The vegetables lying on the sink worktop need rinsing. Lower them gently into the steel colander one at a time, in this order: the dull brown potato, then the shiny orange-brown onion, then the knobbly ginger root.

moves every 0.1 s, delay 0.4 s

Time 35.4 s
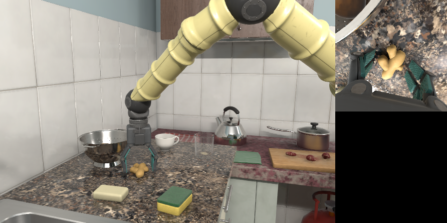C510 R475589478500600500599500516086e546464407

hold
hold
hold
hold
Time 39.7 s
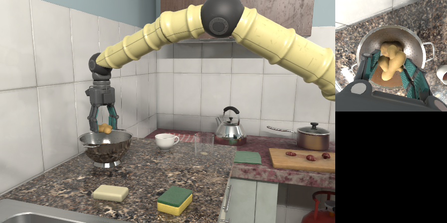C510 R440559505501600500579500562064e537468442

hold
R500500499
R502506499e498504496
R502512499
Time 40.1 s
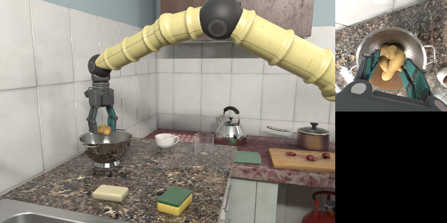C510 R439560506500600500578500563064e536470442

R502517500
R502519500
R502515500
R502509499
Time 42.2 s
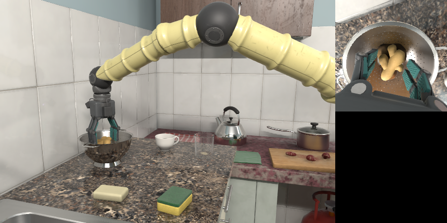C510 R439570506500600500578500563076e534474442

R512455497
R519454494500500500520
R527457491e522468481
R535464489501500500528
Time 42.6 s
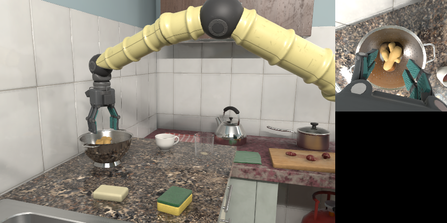C510 R440558505500600500578500563076e536469441

R541473486
R545482486500500499536
R544490487
R540496488
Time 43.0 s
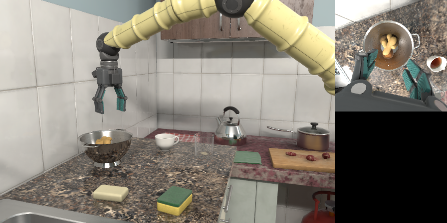C510 R449540503499600500578501563076e544456437

R534500489e518485480
R527500491
R519500493
R512500496
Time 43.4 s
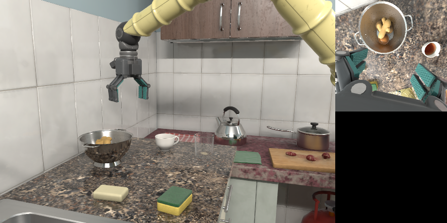C510 R467533498499600500578501563112e557442426

R506501498
hold
hold
hold
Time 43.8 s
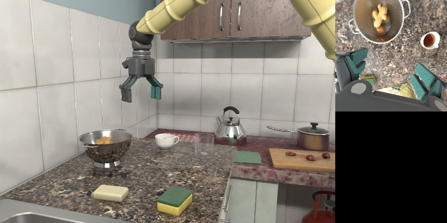C510 R478533494500600500578500563112e564436420

hold
hold
hold
hold
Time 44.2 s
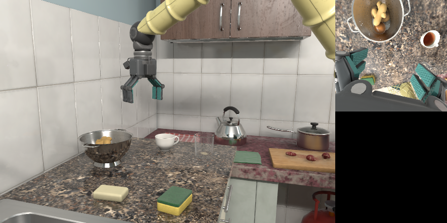C510 R478533494500600500578500563112e565435419

hold
hold
hold
hold
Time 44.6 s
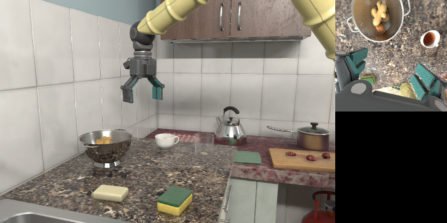C510 R478533494500600500578500563112e565435419

hold
hold
hold
hold
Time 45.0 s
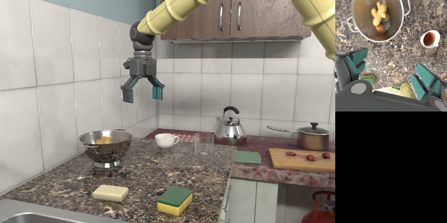C510 R478533494500600500578500563112e565435419

done
